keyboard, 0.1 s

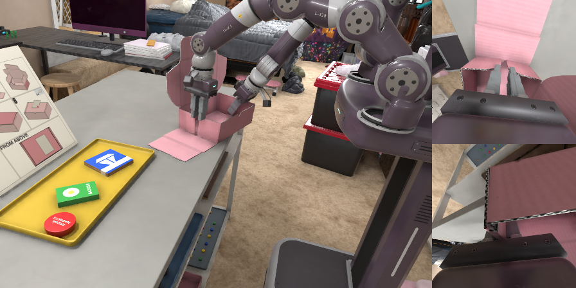R 111 455 1135, -41 87 28, -56 0 -83, 14. L -18 403 938, -1 100 0, -83 -1 56, 19. Base. Camera 1283, 5 47 88, 100 -10 0

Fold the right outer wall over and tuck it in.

R> x3
